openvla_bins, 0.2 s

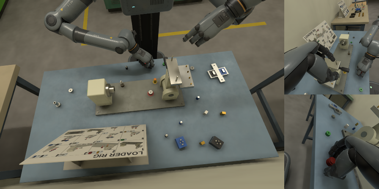R 23 -193 883, 5 39 92, 91 37 -21, 42, tips 17 18 123, 26 76 125, 6 76 124, -13 40 67. L 188 -219 528, -25 10 96, 70 -67 25, 19, tips 17 -22 123, 26 -71 125, 6 -44 75, -13 -40 67. Base. Camera 752, -5 -39 -92

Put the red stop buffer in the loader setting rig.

128 128 128 128 128 128 111 128 128 128 128 128 128 128 128 128 128 128 128 128 128 128 128 128 128 50 128 128 128 128 128 128 128 128 128 128 128 128 128 128 128
